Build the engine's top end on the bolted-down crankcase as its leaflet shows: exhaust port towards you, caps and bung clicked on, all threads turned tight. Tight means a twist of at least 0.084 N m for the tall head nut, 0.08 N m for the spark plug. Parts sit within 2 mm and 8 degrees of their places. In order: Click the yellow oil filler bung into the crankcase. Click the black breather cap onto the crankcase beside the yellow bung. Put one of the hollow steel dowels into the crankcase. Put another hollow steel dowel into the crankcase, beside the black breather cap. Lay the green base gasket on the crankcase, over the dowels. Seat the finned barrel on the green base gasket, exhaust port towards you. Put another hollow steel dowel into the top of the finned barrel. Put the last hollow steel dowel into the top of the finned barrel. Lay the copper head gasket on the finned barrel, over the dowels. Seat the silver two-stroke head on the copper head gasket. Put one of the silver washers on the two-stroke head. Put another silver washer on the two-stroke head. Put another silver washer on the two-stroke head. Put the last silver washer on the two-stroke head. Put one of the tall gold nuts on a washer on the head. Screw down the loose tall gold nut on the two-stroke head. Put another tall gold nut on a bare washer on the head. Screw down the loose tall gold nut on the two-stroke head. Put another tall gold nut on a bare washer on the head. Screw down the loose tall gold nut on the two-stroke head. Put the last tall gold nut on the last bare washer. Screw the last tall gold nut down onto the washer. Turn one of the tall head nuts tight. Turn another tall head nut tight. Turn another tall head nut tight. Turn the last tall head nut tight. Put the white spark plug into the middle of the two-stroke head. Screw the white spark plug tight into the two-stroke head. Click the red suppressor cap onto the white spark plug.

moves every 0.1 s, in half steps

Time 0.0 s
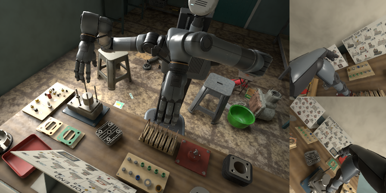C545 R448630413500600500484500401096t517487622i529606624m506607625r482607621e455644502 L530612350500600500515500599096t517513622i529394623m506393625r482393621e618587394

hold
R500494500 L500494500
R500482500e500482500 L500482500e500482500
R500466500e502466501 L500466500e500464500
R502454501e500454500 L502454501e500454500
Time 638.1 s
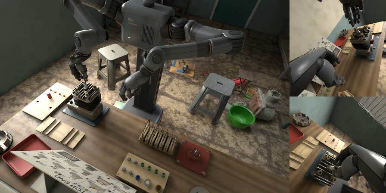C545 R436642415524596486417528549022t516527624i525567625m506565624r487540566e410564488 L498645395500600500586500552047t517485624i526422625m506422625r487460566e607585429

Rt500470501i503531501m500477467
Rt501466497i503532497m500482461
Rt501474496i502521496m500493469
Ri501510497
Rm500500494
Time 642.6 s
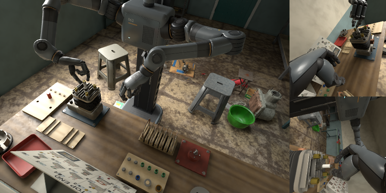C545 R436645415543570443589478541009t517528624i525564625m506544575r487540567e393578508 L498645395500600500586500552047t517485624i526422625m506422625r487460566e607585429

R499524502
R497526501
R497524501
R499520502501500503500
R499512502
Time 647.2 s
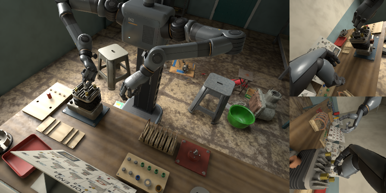C545 R437652417467571438574478436000t516538623i524554623m506545563r486543557e387594531 L499645396500600500586500551047t517485624i526422625m506422625r487460566e607585430

Rt503510497i499492497
Rt500499500i500501500
Rt500499500
Rt501499500i500502500
Rt500500499i500501499
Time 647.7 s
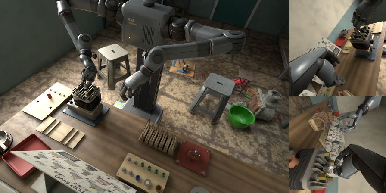C545 R437651416467571437574478437001t515534624i524557624m506545563r486543557e388591530 L499645395500600500586500552047t517485624i526422625m506422625r487460566e607585430

R496502499t500495499i500505500m500499502r500499501 L497500501
Rt501493500i501508501m500499506r500499505 L497500501
Ri501510501r500497507
Rt501497500i500505501m500500506r500498507
Ri500500501m500500506r500499505
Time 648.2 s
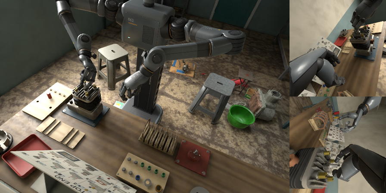C545 R436652416467570437574478436012t516527623i525567624m506544569r487540563e388591530 L498645395500600500586500552047t517485624i526422625m506422625r487460566e607585429

Rt501501500m500500505r500500503
R502498501m500500504
R499486502t500501501
R499474502500498500500
R500468500499486502500
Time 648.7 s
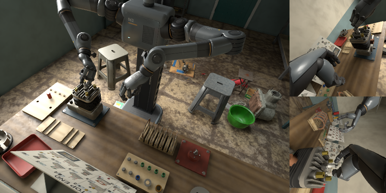C545 R436649416468571437574478437010t517528624i525565625m506544575r487540566e388590531 L498645395500600500586500552047t517485624i526422625m506422625r487460566e607585429

R500470500499474502500
R497478501500464500500
R493492501500456500500
R491500501500448500500
R492500499500442500500
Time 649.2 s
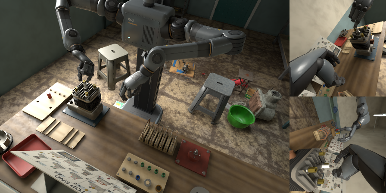C545 R436644416491570429592479467010t517528624i525565625m506544575r487540566e388592535 L498645396500600500586500552047t517485624i526422625m506422625r487460566e607585429

R493500497500436500500
R494500498500436500500
R495502496500442500500
R495504496500448500500
R497506497502452501500
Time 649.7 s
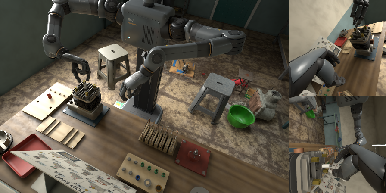C545 R436644416527570433596479516010t517528624i525565625m506544575r487540566e387598523 L498645395500600500586500552047t517485624i526422625m506422625r487460566e607585429

R497510497502458501500
R499520497502474501500
R501528498500490500500
R502530501
R502524501
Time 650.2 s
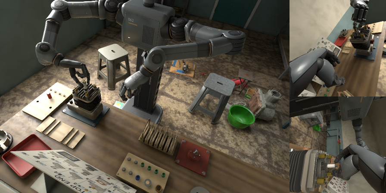C545 R436650416543570443589478541010t517528624i525565625m506544575r487540566e388603514 L498645395500600500586500552047t517485624i526422625m506422625r487460566e607585429

R500514500
hold
hold
hold
R497500501502498501500t500504500i500497500
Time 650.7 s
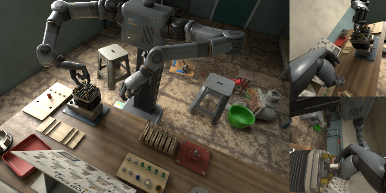C545 R436652416543570443589479540009t517528624i525565625m506544575r487540566e389604514 L498645395500600500586500552047t517485624i526422625m506422625r487460566e607585429

R497500501503498503500t500506500i499494500
Rt500506500
Rt500506500i499494500
Rt500506500i500499500
R498500499500504500500t500506499
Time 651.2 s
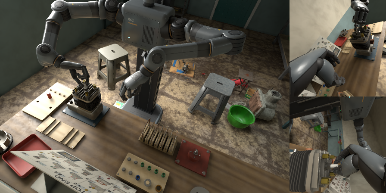C545 R435652416542571444589479540000t517536624i525560626m506544575r487540566e389603513 L498645396500600500586500552047t517485624i526422625m506422625r487460566e607585429

R500500500500520500500t501508497i499490496
R504498501500536500500t503520491i498475489m500500497r500500498
R505498504500544500500t505532484i497463480r500500497
R503498503498546499500t506535481i497462477m500500497
R502496501498546499500i497464478m500500497r500500497
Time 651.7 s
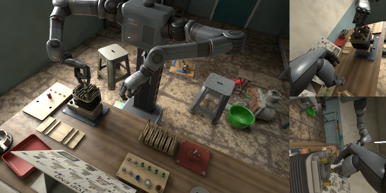C545 R436652416520572433598479507000t514537623i524556625m506544572r487540563e387601525 L498645396500600500586500552047t517485624i526422625m506422625r487460566e607585429

R503496499498546499500t508536481i497466479m500500497r500500497
R501496498498546499500t509536481m500500497
R501494498497544501500m500500497r500500497
R498494499499528502500
R494494498499510502500t512537480m500500497r500501497
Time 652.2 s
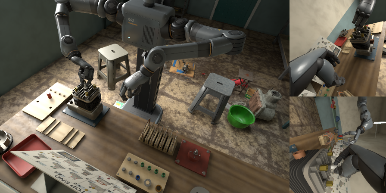C545 R437653416498572430595479475000t512537623i524554624m506544568r487540560e387598533 L499645396500600500586500552047t517485624i526422625m506422625r487460566e607585429

hold
Ri498469481m500500497
Rt510529487i498476487
Rt503511497i499491497m500500501
Rt500499500i500501500r500500501
Rt500499500i500501500
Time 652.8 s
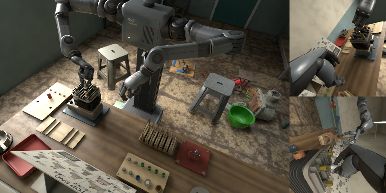C545 R436652416497572430594479475000t512536624i524556624m506544566r487541558e387598533 L499645396500600500586500552047t517485624i526422625m506422625r487460566e607585429

Rt500499500i500501500
Rt500498499i500500499
Rt501493499i501504499m500500501r500499501
R498500495t503492500i501507500m500500505r500499504 L501500498
R499500497t504494501i501508500m500500506r500499506
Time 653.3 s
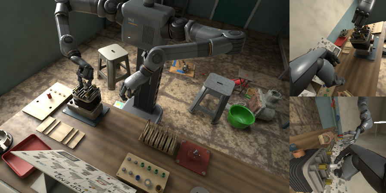C545 R436652416496571430594479474006t513530623i525562624m506544568r487540560e387598533 L498645395500600500586500551047t517485624i526422625m506422625r487460566e607585429

Rm500500506r500500506
Rt502500500i500501500m500500504
Ri500498501r500500502
R500496500
R500486500m500500501r500500501
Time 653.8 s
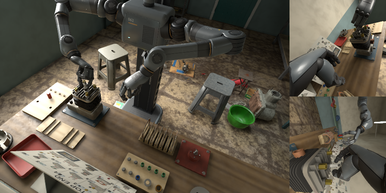C545 R436652416496571430594479474010t516528623i525566625m506544574r487540566e387598533 L498645395500600500586500552047t517485624i526422625m506422625r487460566e607585429

R500474500
R502466501
R502468501
R499480502 L499500502
hold
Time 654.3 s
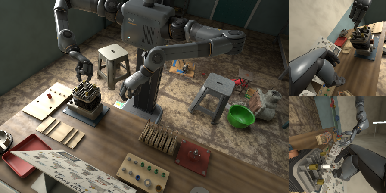C545 R436645416496571430594479474010t516528623i525565625m506544575r487540567e388593534 L499645395500600500586500552047t517485624i526422625m506422625r487460566e607585429

hold
hold
R495488502
R485478505502502501500
R466474510511506500500
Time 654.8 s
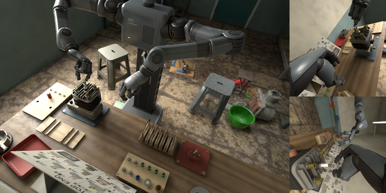C545 R434642417496572430594480474010t516528623i525565625m506544575r487540567e388591535 L498645395500600500586500552047t517485624i526422625m506422625r487460566e607585429

R447476513522512498500
R429484515534518496500
R419496515541522495500
R412506515544524492500
R412516515545524490500
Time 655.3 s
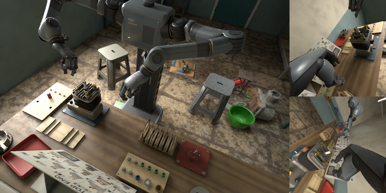C545 R415640422490590457587487453010t516528623i525565625m506544575r487540567e389583536 L498645396500600500586500552047t517485624i526422625m506422625r487460566e607585429

R407526517545524490500
R405534518544524487500
R412536516539522488500
R428532514530518488500
R451522509520514493500
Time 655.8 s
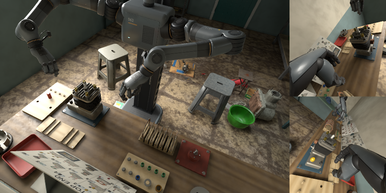C545 R393648428496600492575497434010t516528623i525565625m506544575r487540567e389585528 L498645396500600500586500552047t517485624i526422625m506422625r487460566e607585429

R470514505512508496500
R488504504507504499500
R497500501
hold
hold
